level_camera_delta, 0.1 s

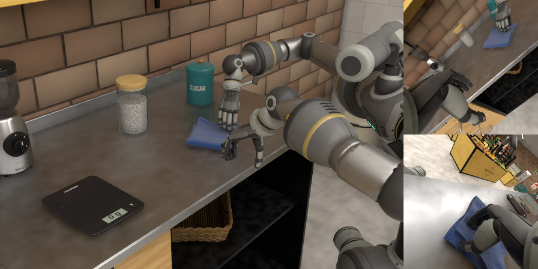R 107 671 1406, 1 100 3, -14 3 -99, 32, tips 13 17 104, 18 61 105, 3 62 105, -11 63 103, -23 64 92. L 107 555 982, 0 100 0, 75 0 -66, 57, tips 13 -5 104, 17 -75 106, 3 -74 106, -11 -75 102, -24 -77 91. Camera 1093, 0 45 89, 100 -1 0

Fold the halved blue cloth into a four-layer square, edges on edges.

R500501498500500500490t500505500i500495500m500495500r500494500l500495500 L500500500500500500501t500500500i500500500
